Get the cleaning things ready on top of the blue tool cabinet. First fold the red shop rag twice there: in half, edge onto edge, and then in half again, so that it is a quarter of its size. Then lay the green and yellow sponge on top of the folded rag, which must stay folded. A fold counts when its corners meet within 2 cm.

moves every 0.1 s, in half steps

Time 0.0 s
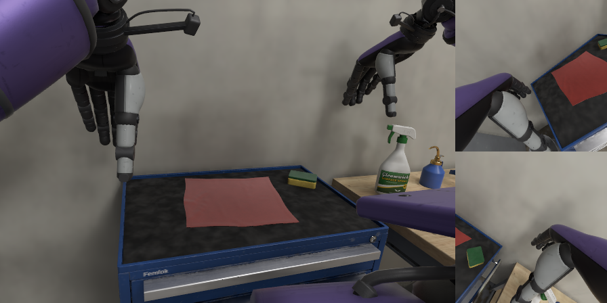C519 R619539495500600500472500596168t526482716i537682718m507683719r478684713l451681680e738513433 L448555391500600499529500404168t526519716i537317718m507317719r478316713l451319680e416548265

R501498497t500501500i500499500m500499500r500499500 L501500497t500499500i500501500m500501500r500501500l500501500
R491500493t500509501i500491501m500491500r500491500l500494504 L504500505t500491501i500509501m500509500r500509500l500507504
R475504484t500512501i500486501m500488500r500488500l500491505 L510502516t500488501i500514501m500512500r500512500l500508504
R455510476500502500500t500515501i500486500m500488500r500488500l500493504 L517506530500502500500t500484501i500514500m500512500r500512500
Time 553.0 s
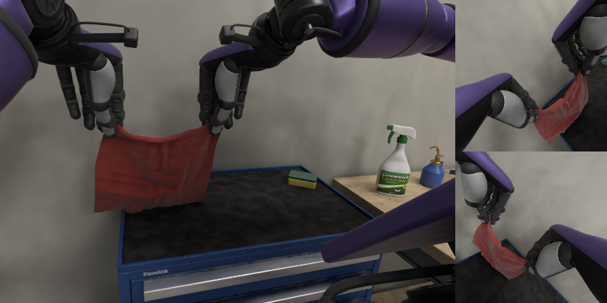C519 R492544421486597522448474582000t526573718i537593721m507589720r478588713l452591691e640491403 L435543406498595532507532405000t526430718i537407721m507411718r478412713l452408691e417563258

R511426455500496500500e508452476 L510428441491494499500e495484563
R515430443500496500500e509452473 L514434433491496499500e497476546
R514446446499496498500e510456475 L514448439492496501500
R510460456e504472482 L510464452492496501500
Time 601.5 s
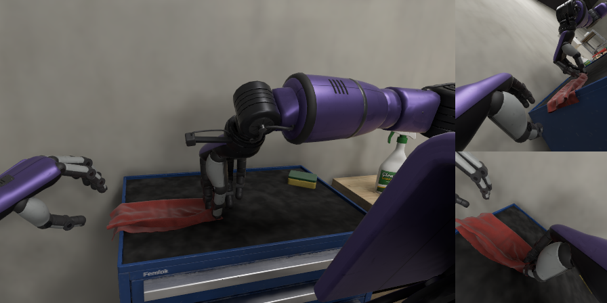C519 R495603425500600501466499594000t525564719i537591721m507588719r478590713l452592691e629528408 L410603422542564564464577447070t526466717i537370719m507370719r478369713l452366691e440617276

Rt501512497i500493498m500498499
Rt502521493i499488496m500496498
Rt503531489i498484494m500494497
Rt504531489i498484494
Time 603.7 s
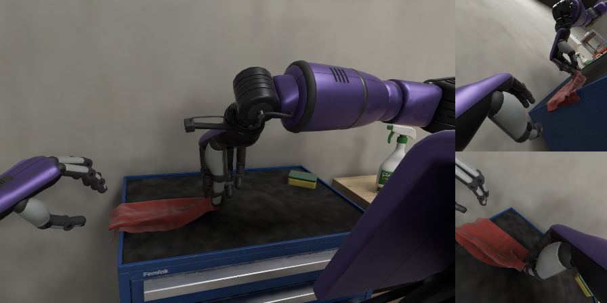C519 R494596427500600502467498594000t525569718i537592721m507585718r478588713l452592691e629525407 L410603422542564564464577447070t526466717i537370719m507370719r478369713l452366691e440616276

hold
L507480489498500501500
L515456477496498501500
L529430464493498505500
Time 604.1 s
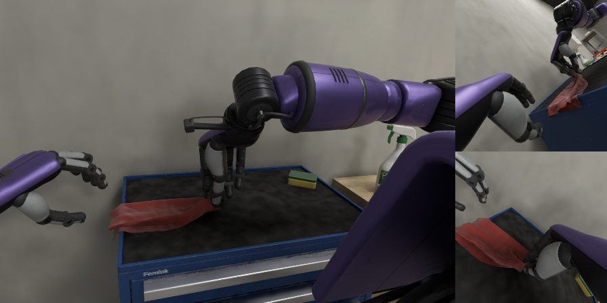C519 R494597427500600502467498594000t525569718i537592721m507585718r478588713l452592691e629525407 L412598419541566563465575444070t526466717i537370719m507370719r478369713l452366691e439616273

L547420455492498507500
L568438458492498507500
L589464465493498505500e498500460
L602484476494500502500
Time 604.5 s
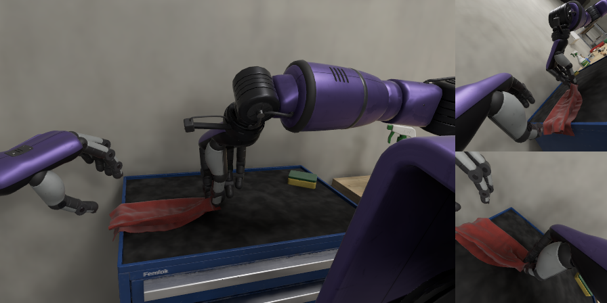C519 R494596427500600502467498594000t525569718i537592721m507585718r478588713l452592691e628525407 L428587411534573559463568437070t526466717i537370719m507370719r478369713l452366691e437613259

L607490484496502501500
L608490493496502501500
L607494497496502499500
L606502500496502499500e503504503
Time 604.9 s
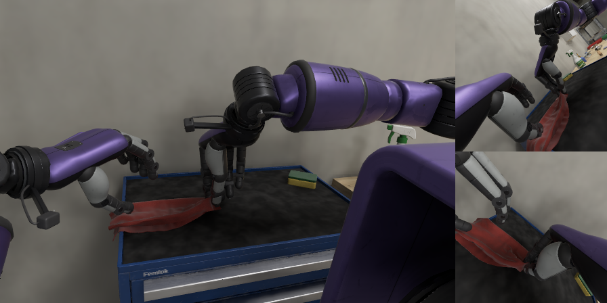C519 R494596427500600502467498594000t525569718i537592721m507585718r478588713l452592691e628525407 L450585410531577556462564433070t526466717i537370719m507370719r478369713l452366691e438614251

L604512505498502501500e503504508
L586522507500502500500
L564530506500502500500
L544530503501502497500
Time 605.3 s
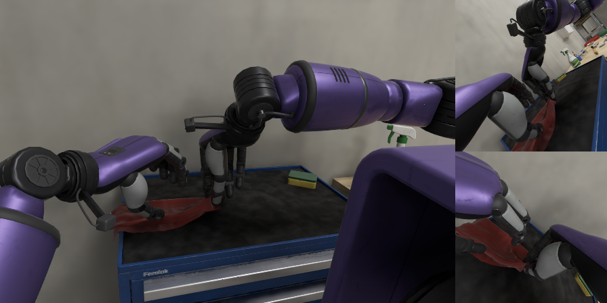C519 R494596427500600502467498594000t525569718i537592721m507585718r478588713l452592691e629525407 L467591412528580553461560431070t526466717i537370719m507370719r478369713l452366691e438614248

L531524504
L518512502
hold
hold
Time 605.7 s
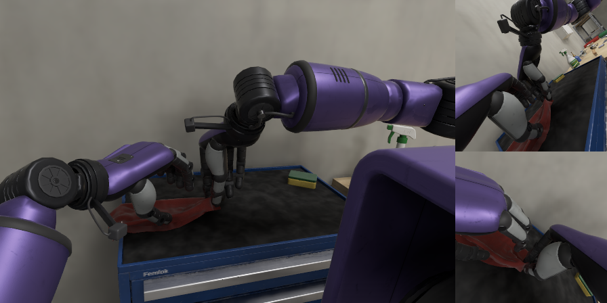C519 R494596427499600502467498594000t525569718i537592721m507585718r478588713l452592691e629525407 L470593412530579554461562432070t526466717i537370719m507370719r478369713l452366691e440617248

L501498496500500500500
hold
L501498497
hold
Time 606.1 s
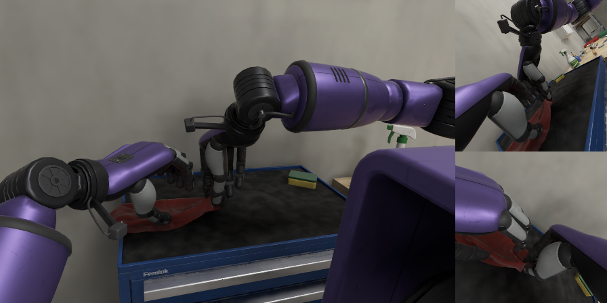C519 R494596427499600502467498594000t525569718i537592721m507585718r478588713l452592691e629525407 L470593412530579554461562431070t526466717i537370719m507370719r478369713l452366691e440617248

L499508498
L501518497
L501524497
L500524500
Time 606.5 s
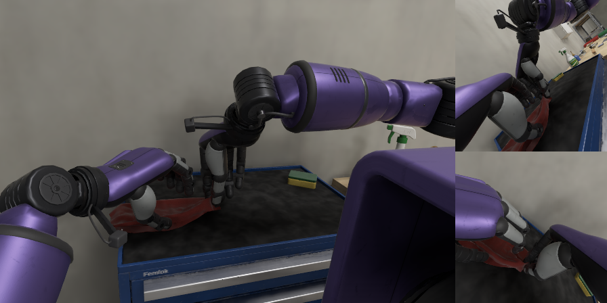C519 R494596427499600502467498594000t525569718i537592721m507585718r478588713l452592691e629525407 L470597413530579554461562432069t526465717i537370719m507370719r478369713l452366691e442619248

R501494502 L500514500
R500488506
R499484509 Lt500505501
R500484511 Lt499506501
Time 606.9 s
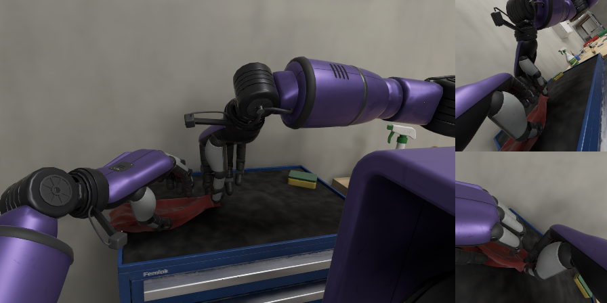C519 R494594429500600502466498594000t525569718i537592721m507585718r478588713l452592691e629524407 L470598413530579554461561431066t527462717i537370719m507370719r478369713l452366691e442619247

R500484513 Lt499507501
R500484513 Lt499508502
R500482513 Lt499509502
R500482511 Lt499510502
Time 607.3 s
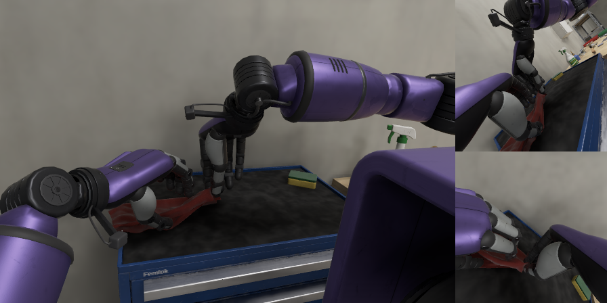C519 R494591432500600502466498594000t525569718i537592721m507585718r478588713l452592691e629523407 L470598413530579554461561431066t527462718i537370719m507370719r478369713l452366691e442619248

R500482511 Lt499511501
R502484510 Lt499512501
R502486510 Lt499513501
R503486509i498482493 Lt499514501
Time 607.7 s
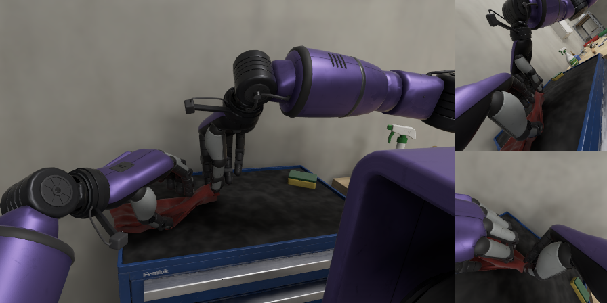C519 R493589434500600502466498594000t525569718i537592721m507585718r478588713l452592691e628521406 L470598413530579554461562431065t527461717i537370719m507370719r478369713l452366691e442619248

Lt498515501
R504492505 Lt498517501
hold
Lt498518501
Rt504526491 Lt498519501
Rt503521493i499485495m501498499 Lt497519501
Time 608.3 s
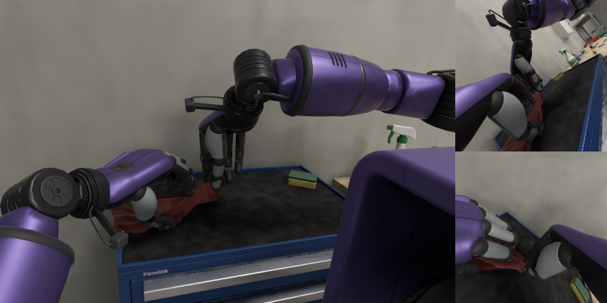C519 R493588434499600502466498594000t525570718i537592721m507585718r478588713l452592691e629521406 L470597413530578554462562432067t527463717i537370719m507370719r478369713l452366691e442619248

Rt503517494i499487495 Lt497520501
Rt502515496i499488496m500499500 Lt497520501
Rt502514496i498489496m500499500 Lt497521501
R503494503t502512497 Lt497521501
R506494504i498489497 L499508496t497522501
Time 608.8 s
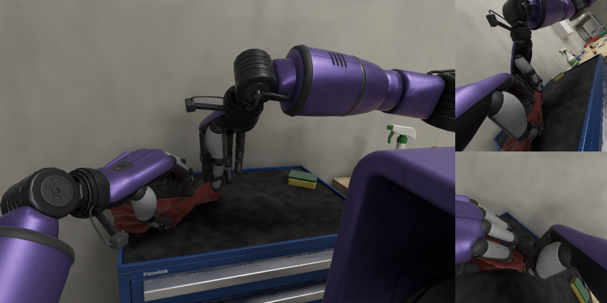C519 R493588434499600502466498594000t525569718i538593721m507585719r478588713l452592691e629521406 L470597413530578554462562432067t527464717i537370719m507370719r478369713l452366691e442619248

R506492504t502511497m500500499
R506492506i499490497 Lt497523501
R506494504t502511497
R504496501t502510497
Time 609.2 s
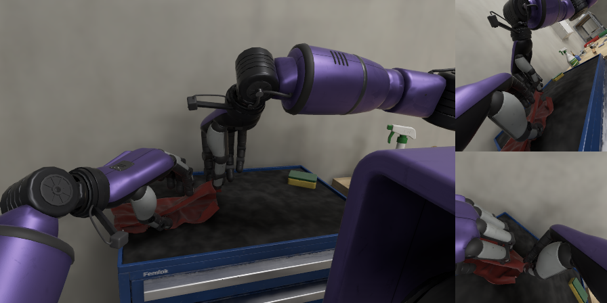C519 R495587436499600503467497594000t525569719i538592721m507586718r478588713l452592691e630520407 L470597413530579554462562431070t526466718i537370719m507370719r478369713l452366691e442619248

R502498499 Lt497521500
R502496499i498491497m500500501
R503496501
hold
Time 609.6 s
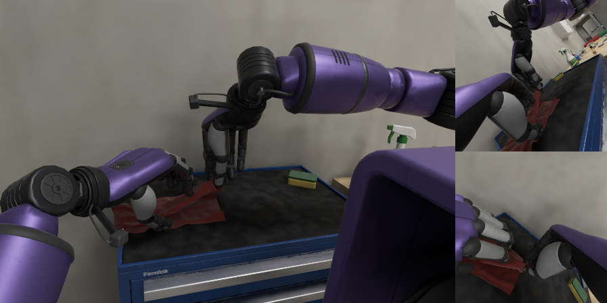C519 R495587436499600502467497594000t525569718i537592721m507586719r478588713l452592691e630520407 L470597413530579554461562431071t526467717i537370719m507370719r478369713l452366691e442618248

R503498501i499491497 Lt498520501
hold
R502496499 Lt498519501
hold
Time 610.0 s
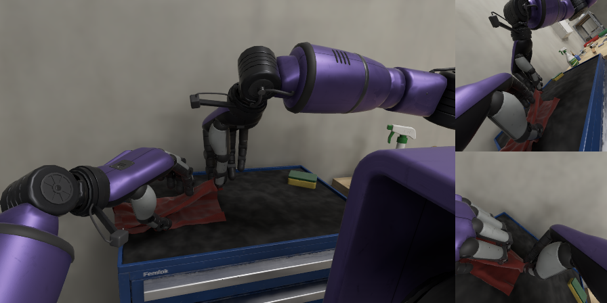C519 R495587437499600502467498594000t525569718i537592721m507586719r478588713l452592691e631520408 L470597413530579554461561431072t526468717i537370719m507370719r478369713l452366691e442618248

R501498497
hold
Lt499518502
hold
R499500498
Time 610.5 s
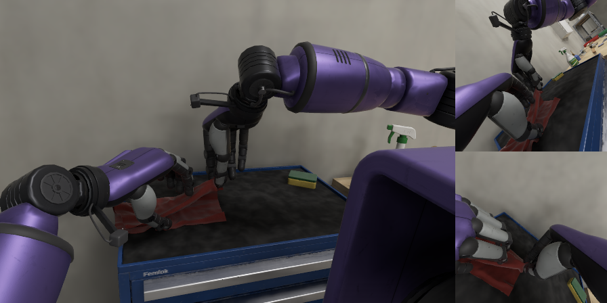C519 R496586437499600502467497594000t525569718i537592721m507586719r478588713l452592691e631520408 L470597413530579554461561431071t526467718i537370719m507370719r478369713l452366691e442618248

hold
Lt499518501
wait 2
R497500497t503512496i499490496m500499499 L501502496r500499500l500499500
R494502496t503519494i499486495m500497498 L500490494t499518500
R494502494t504527490i498481493m501495497 L486478486502500499500t499516500
